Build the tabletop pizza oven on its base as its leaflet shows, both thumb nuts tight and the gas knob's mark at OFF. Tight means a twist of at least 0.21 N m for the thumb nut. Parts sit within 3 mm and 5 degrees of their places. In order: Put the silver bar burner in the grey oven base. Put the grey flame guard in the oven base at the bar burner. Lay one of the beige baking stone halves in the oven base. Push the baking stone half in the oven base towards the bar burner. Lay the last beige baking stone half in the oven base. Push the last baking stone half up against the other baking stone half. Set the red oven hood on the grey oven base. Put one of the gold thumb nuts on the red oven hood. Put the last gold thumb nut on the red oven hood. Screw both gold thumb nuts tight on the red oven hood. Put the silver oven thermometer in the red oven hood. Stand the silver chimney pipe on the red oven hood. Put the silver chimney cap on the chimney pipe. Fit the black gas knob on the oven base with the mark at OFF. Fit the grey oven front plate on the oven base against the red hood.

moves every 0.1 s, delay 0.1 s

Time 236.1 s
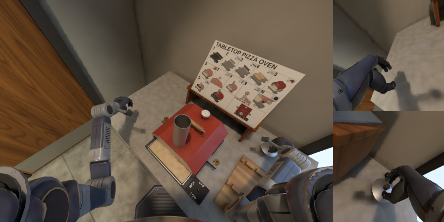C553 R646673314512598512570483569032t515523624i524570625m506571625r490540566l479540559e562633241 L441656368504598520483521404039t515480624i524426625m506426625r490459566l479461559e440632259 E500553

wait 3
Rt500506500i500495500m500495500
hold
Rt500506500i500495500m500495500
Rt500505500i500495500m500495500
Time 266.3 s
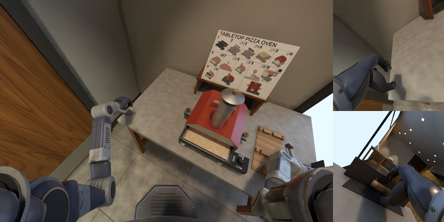C553 R684677271557577470568436464057t515511624i524584625m506584625r490541566l479539559e582627247 L441656368504598520483521404039t515480624i524426625m506426625r490459566l479461559e440632259 E500553

Rt500504500i499500500m501500500
R499500499t500504500i500501500m500501500
Rt500504500m500501500
Rt500503500
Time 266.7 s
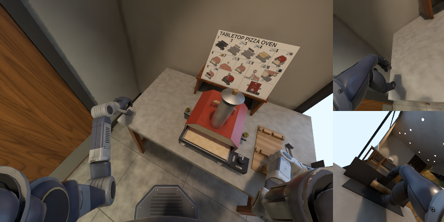C553 R684677271557577470568436464052t515516624i524583625m506583625r490541566l479539559e582627247 L441656368504598520483521404039t515480624i524426625m506426625r490459566l479461559e440632259 E500553

Rt500503500
Rt500501500i500499500m500498500
Rt500506499i500496499m500496499r500500499l500500499
Rt501511499i499493500m500493499r500500497l501500497
Rt501513498i499493500m500493499
Rt501513498i499492500m500492499r500500497e497501505
R499498500t501513498r500500497l500500498e493503509
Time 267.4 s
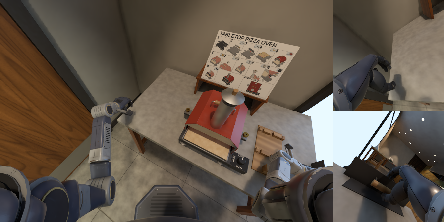C553 R684678271556577470568436464046t515519624i523581626m506581625r490541563l479539557e581627248 L441656368504598521483521404039t515480624i524426625m506426625r490459566l479461559e440632259 E500553

Rl500500498e492503510
Rr500500497l500500498e492503510
Rr500501497l500501498e492502511
Re492502511
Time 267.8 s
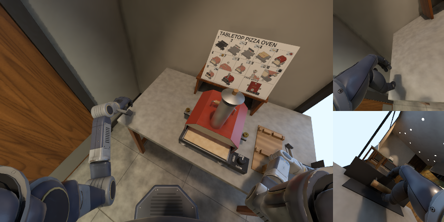C553 R684678271556577470568436464046t515519624i523581626m506580625r490541559l479540554e577629252 L441656368504598520483521404039t515480624i524426625m506426625r490459566l479461559e440632259 E500553

Rt501514498r500501497l500501498e493502511
Re494501511
Re494500511
Rr500501499l500501499e494500511
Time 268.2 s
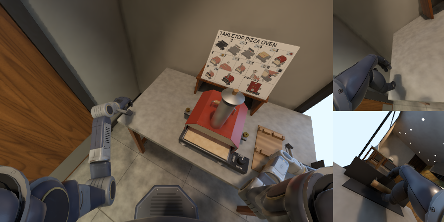C553 R684678271556577470568436464046t515519624i523581626m506580625r490542557l478541552e574629256 L441656368504598521483521404039t515480624i524426625m506426625r490459566l479461559e440632259 E500553

Re495500511
Re495500512
Re495499512
Re496498512
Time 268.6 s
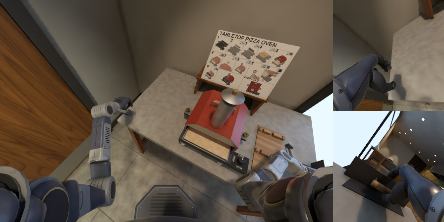C553 R684678271556577470568436464046t515519624i523581626m506580625r490542556l478542551e571629261 L441656368504598520483521404039t515480624i524426625m506426625r490459566l479461559e440632259 E500553

Re496498511
hold
hold
hold
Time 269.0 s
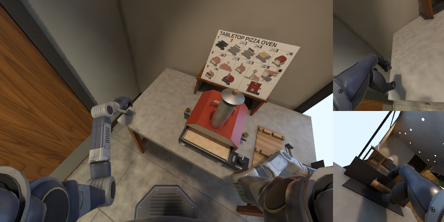C553 R684678271557577470568436464046t515519624i523581626m506580625r490542556l478542551e570628264 L441656368504598520483521404039t515480624i524426625m506426625r490459566l479461559e440632259 E500553

R499496500
R499487500
R498475500
R491465503500496499500
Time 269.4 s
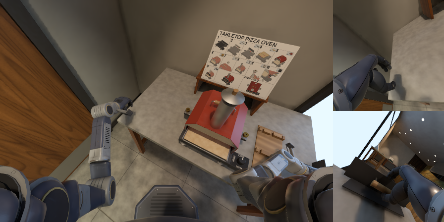C553 R684673271556577470568436464046t515519624i523580626m506580625r490542556l478542551e568629264 L441656368504598520483521404039t515480624i524426625m506426625r490459566l479461559e440632259 E500553

R483460508500492498500
R475460513500490498500
R470461515501488497500
R466465517501487497500
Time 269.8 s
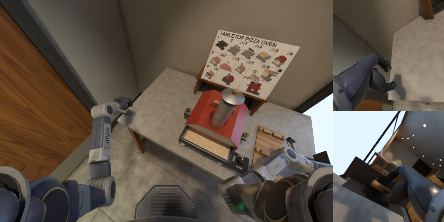C553 R674656277562575479571434474046t515519624i523580626m506580625r490542556l478542551e555633254 L441656368504598520483521404039t515480624i524426625m506426625r490459566l479461559e440632259 E500553

R463468518501488497500
R460471519501488497500
R458474518501488497500
R458477518501488497500
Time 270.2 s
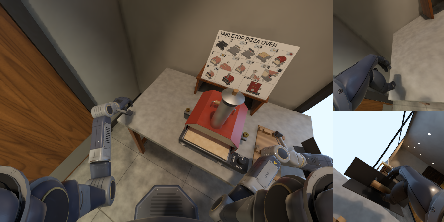C553 R657644286568573493572432487046t515519624i523580626m506580625r490542556l478542551e547634238 L441656368504598520483521404039t515480624i524426625m506426625r490459566l479461559e440632259 E500553

R458478517501488497500
R458478516501488497500
R457478515501487497500
R455478512501487497500
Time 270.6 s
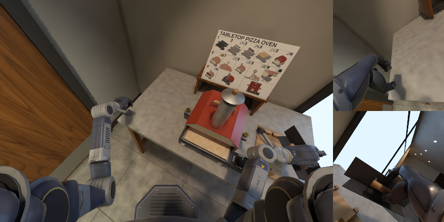C553 R636634295571570509570428502046t515519624i523580626m506580625r490542556l478542551e543631223 L441656368504598520483521404039t515480624i524426625m506426625r490459566l479461559e440632259 E500553

R454477509501488497500
R453479506501488497500
R452481504501488498500
R452482499501488498500t500514497i501494499m499495499r500501499
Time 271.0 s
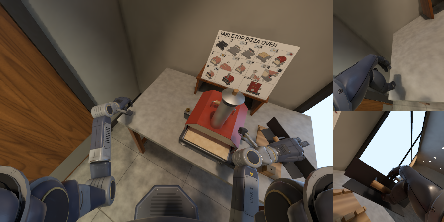C553 R618626298571567521566426512046t515519624i523580626m506579625r490542556l478542551e543625209 L441656368504598520483521404039t515480624i524426625m506426625r490459566l479461559e441632259 E500553

R452483493502488497500
R453486488502488497500
R454488485501487497500
R453491483501487497500
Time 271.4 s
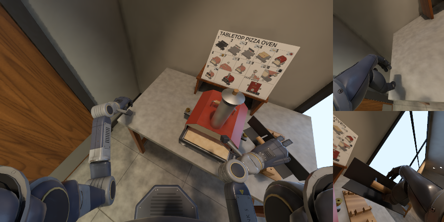C553 R597620295568564535560424524045t514519624i525580625m506579625r490543556l478542551e548613191 L441656368504598520483521404039t515480624i524426625m506426625r490459566l479461559e441632259 E500553

R452495482501488497500
R452500484502488497500
R452505487502487497500
R452511496501487497500
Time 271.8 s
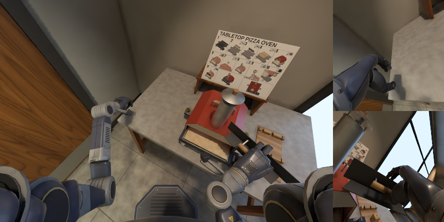C553 R575620289563561549551421533045t514519624i525580625m506579625r490543556l478542551e558601182 L441656369504598520483521404039t515480624i524426625m506426625r490459566l479461559e441632260 E500553

R454516506501487498500
R458521516502487498500
R464526523502487497500
R471529528501487497500t502514498i499495500m500495499
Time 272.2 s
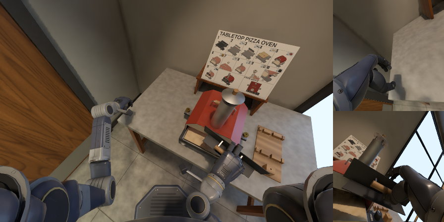C553 R557630295554558561541418541045t514519624i525580625m506579625r490543556l478542551e560608188 L441656369504598520483521404039t515480624i524426625m506426625r490459566l479461559e441632260 E500553

R477531529501488498500
R484531526501489498500
R490528523501490498500
R494522517500491499500
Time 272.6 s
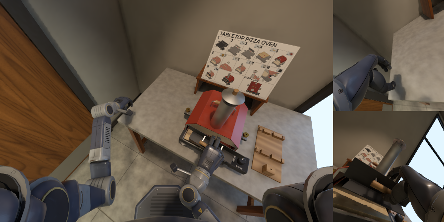C553 R549645309544555571529417547045t515519624i524580625m506579625r490543556l478542551e561617197 L441656368504598520483521404039t515480624i524426625m506426625r490459566l479461559e441632259 E500553

R497516512500493499500
R499508505
hold
R500499499
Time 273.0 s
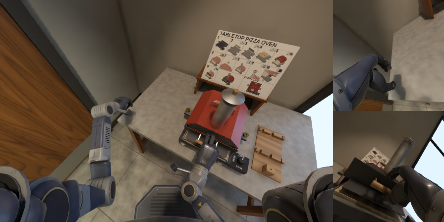C553 R548648311542555573527416548045t515519624i524580625m506579625r490543556l478542551e562619200 L441656368504598520483521404039t515480624i524426625m506426625r490459566l479461559e441632259 E500553

hold
hold
R501500499502499500500
R502502499503499501500
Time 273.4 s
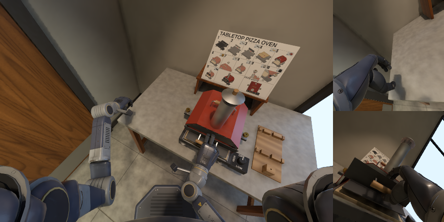C553 R549649312541554574526416547045t515519624i524580625m506579625r490543556l478542551e562619200 L441656368504598520483521404039t515480624i524426625m506426625r490459566l479461559e441632259 E500553

R503504499503499501500
R502504500503499500500
R502504500503499500500
R502504500
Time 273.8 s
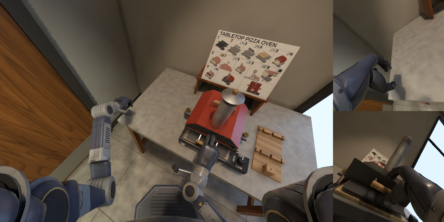C553 R550651312539551576526414544045t515519624i524580625m506579625r490543556l478542551e563620201 L441656368504598520483521404039t515480624i524426625m506426625r490459566l479461559e441632259 E500553

R501503499
R500503499501500500500
R500504499
R501504500
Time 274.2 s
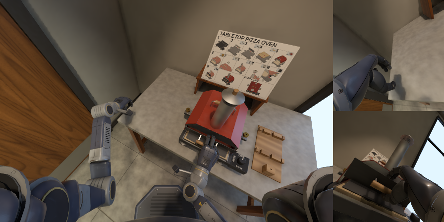C553 R550653313539550577527414543044t515520624i524580625m506579625r490543556l478542551e563620202 L441656368504598520483521404039t515480624i524426625m506426625r490459566l479461559e441632259 E500553

Ri499493499m501496499
R499497498t501513497i499491499m501494499
hold
hold
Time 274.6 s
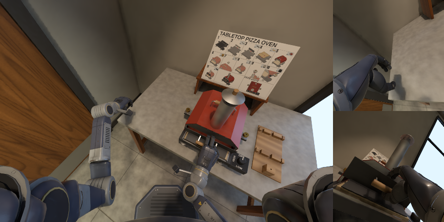C553 R550653312539551577527414543033t515527623i524575625m507574625r490543556l478542551e563620202 L441656368504598520483521404039t515480624i524426625m506426625r490459566l479461559e441632259 E500553

Rt501510498i499494499m500496499
Rm499495499
Rt500508499
R501500500t500508499i500498500m500497500
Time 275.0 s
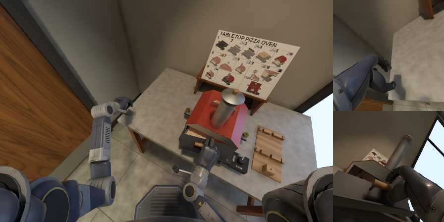C553 R550653312539550577526414543022t516532622i523569624m506570624r490543556l478542551e563620202 L441656368504598520483521404039t515480624i524426625m506426625r490459566l479461559e441632259 E500553

Ri500497500m500497500
Rt500508499m500497500
Rt501508498i500497500m500497499
Ri500497500m500497500
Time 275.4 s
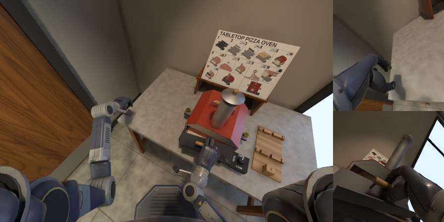C553 R550653313539550577526414543015t516536622i523566624m506566623r490543556l478542551e563620202 L441656368504598520483521404039t515480624i524426625m506426625r490459566l479461559e441632259 E500553

Rt501507498i500497500m500497500
Rt500507498
Ri500498500m500498500
Rt500507499i500498500m500498500
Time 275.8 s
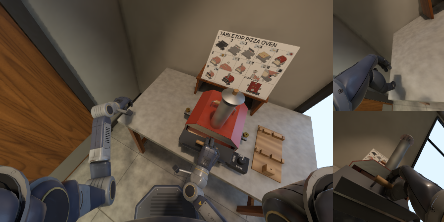C553 R550653313539550577526414543010t516538622i523563624m506563623r490543556l478542551e563620202 L441656368504598520483521404039t515480624i524426625m506426625r490459566l479461559e441632259 E500553

hold
Rt501507498i500498499m500498499
Rt501507498i500497500m500498500
Ri500498500m500498500
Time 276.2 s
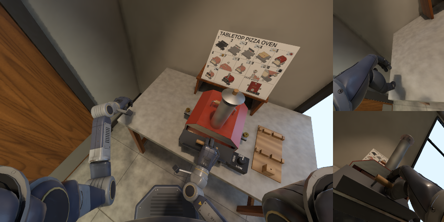C553 R550653313539550577526414543004t516541622i523560624m506560623r490543556l478542551e563620202 L441656368504598520483521404039t515480624i524426625m506426625r490459566l479461559e441632259 E500553

hold
Rt500507498i500498499m500498499
hold
hold
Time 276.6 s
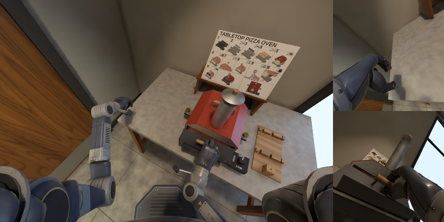C553 R550653313539550577526414543000t516544621i523558623m506558622r490543556l478542551e563620202 L441656368504598520483521404039t515480624i524426625m506426625r490459566l479461559e441632259 E500553

Ri500499500m500499500
hold
R499498497
R500498496t501506498m500499500
R500499497
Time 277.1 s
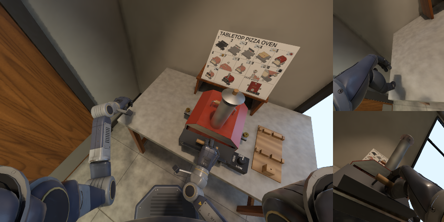C553 R550653312539550577526414543000t516544621i523557623m506558623r490543556l478542551e564620202 L441656368504598520483521404039t515480624i524426625m506426625r490459566l479461559e441632259 E500553

hold
Ri500499500
hold
hold
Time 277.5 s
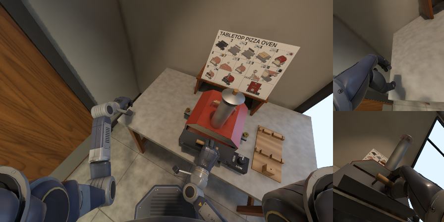C553 R550653312539550577526414543000t516545621i523557623m506557623r490543556l478542551e564620202 L441656368504598520483521404039t515480624i524426625m506426625r490459566l479461559e441632259 E500553

Rm500499500
hold
hold
Ri500499500
hold
Rt500506498
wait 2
Ri500499500
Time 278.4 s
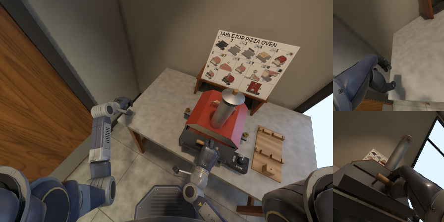C553 R550653312539550577526414543000t516545621i523556624m506556623r490543556l478542551e564620202 L441656368504598520483521404039t515480624i524426625m506426625r490459566l479461559e441632259 E500553

hold
Rm500499500
hold
Rt501506498
Ri500499499
hold
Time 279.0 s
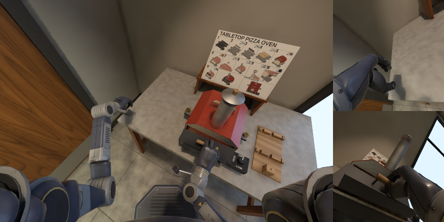C553 R550653312539550577526414543000t516545622i523556623m506555623r490543556l478542551e564620202 L441656368504598520483521404039t515480624i524426625m506426625r490459566l479461559e441632259 E500553

hold
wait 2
R499498497
R498498495
R498499494
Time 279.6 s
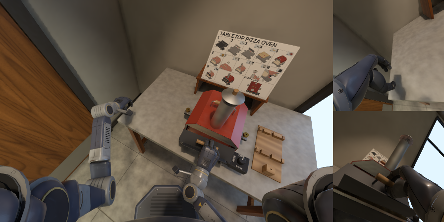C553 R549653311539550577526414543000t516545622i523556623m506555623r490543556l478542551e564620201 L441656368504598520483521404039t515480624i524426625m506426625r490459566l479461559e441632259 E500553

R499500495
R499500496
hold
hold
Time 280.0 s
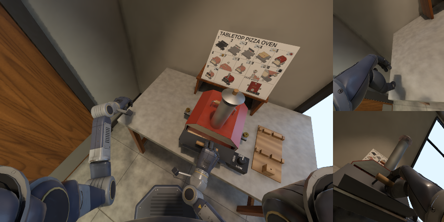C553 R549653310539550577526414543000t516545622i523556623m506555623r490543556l478542551e564620201 L441656368504598520483521404039t515480624i524426625m506426625r490459566l479461559e441632259 E500553

hold
hold
hold
hold
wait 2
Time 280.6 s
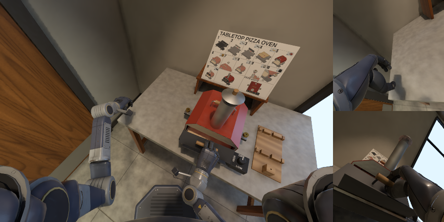C553 R549653310539550577526414543000t516545622i523556623m506555623r490543556l478542551e564620201 L441656368504598520483521404039t515480624i524426625m506426625r490459566l479461559e441632259 E500553

hold
hold
hold
hold
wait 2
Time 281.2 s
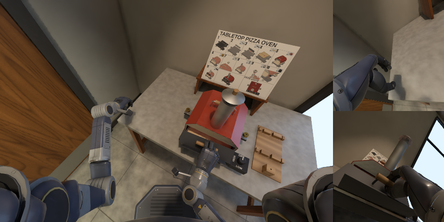C553 R549653310539550577526414543000t516545622i523556623m506555623r490543556l478542551e564620201 L441656368504598520483521404039t515480624i524426625m506426625r490459566l479461559e441632259 E500553

hold
hold
hold
hold
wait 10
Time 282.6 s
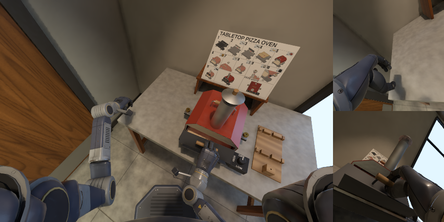C553 R549653310539550577526414543000t516545622i523556623m506555623r490543556l478542551e564620201 L441656368504598520483521404039t515480624i524426625m506426625r490459566l479461559e441632259 E500553

hold
hold
hold
hold
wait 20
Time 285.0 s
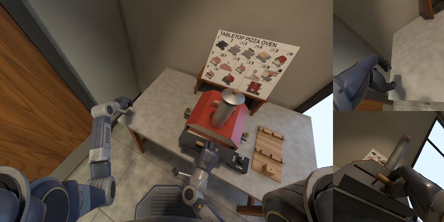C553 R549653310539550577526414543000t516545622i523556623m506555623r490543556l478542551e564620201 L441656368504598520483521404039t515480624i524426625m506426625r490459566l479461559e441632259 E500553

hold
hold
hold
hold
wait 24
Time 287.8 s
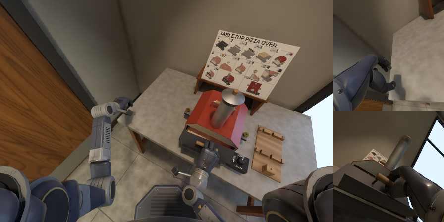C553 R549653310539550577526414543000t516545622i523556623m506555623r490543556l478542551e564620201 L441656368504598520483521404039t515480624i524426625m506426625r490459566l479461559e441632259 E500553

hold
hold
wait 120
R498498500 L500498499
R488495502498501499500 L500490499
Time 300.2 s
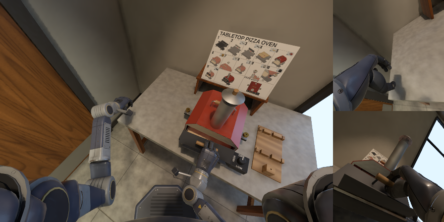C553 R548653310540551577526414543000t516545622i523556623m506555623r490543556l478542551e564620201 L441655368504598520483521404039t515480624i524426625m506426625r490459566l479461559e441632259 E500553

R477492505497502499500 L500482499
R470492509498502499500 L500478499
R469495511 L500478499
R469498514499500500500 L500481499
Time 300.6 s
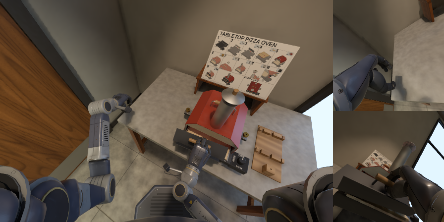C553 R537651314542552574526415545000t516545622i523556623m506555623r490543556l478542551e560625209 L442647368504598521483521404039t515480624i524426625m506426625r490459566l479461559e440631262 E500553

R470500516499500500500 L500485499
R470500516499500500500 L500491499
R470499516499500501500 L500497499
R470499516
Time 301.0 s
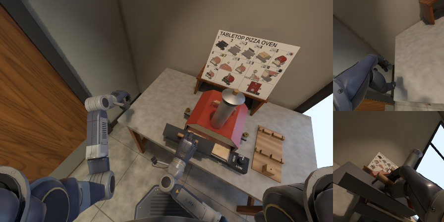C553 R522651323542553574527415546000t516545622i523556623m506555623r490543556l478542551e557631225 L441643368504598520483521404039t515480624i524426625m506426625r490459566l479461559e440631264 E500553

R470499516499500501500
R470498515498500501500i500498500
R471498515
R471499515
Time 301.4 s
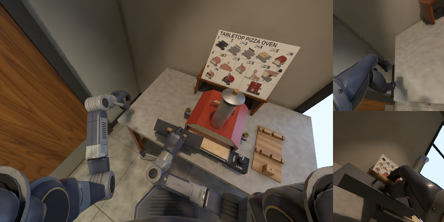C553 R510651329542554573527416547000t516545622i523556624m506555623r490543556l478542551e554633251 L441643368504598520483521404039t515480624i524426625m506426625r490459566l479461559e440631263 E500553

R470499515499499501500
R470499514498499501500t500507498m500499500
R470499514
R471500516498499501500
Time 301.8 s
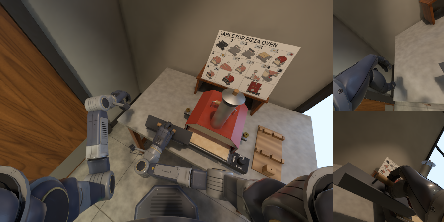C553 R497652336541555573527416548000t516545622i523556624m506555623r490543556l478542551e543629268 L441643368504598520483521404039t515480624i524426625m506426625r490459566l479461559e440631263 E500553

R472501518498497502500i499498500m500499500
R474504519498495502500t501507497
R475507520497493501500m500498499
R477508521497491501500t501508497i500497499
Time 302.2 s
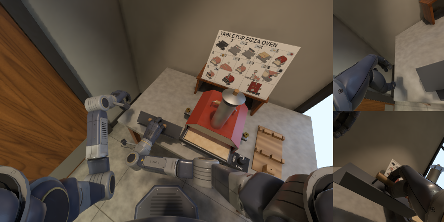C553 R485654345536558573525418552000t516546622i523556624m506555623r490543556l478542551e533624275 L442643368504598520483521404039t515480624i524426625m506426625r490459566l479461559e440631263 E500553

R480509522497490502500
R484511522496490502500m500499500
R488512523496489502500
R492514523497489502500
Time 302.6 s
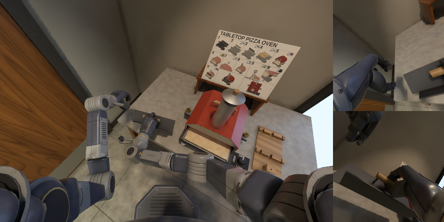C553 R477660356524562575518422559000t516546622i523555624m506555623r490543556l478542551e530621278 L442643368504598520483521404039t515480624i524426625m506426625r490459566l479461559e440631263 E500553

R496516523497489501500m500498499
R500516524496489501500
R503515525496489501500
R504515526497489501500
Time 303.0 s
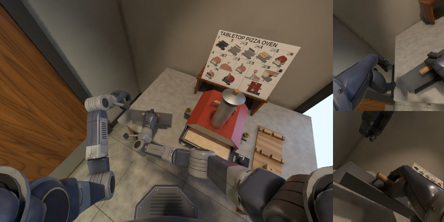C553 R476669368509567574508426566000t516546622i523555624m506554623r490543556l478542551e532620281 L442643368504598520483521404039t515480624i524426625m506426625r490459566l479461559e440631263 E500553

R504514526497489501500
R503514523497490501500
R503512518498491500500
R502506509498495500500
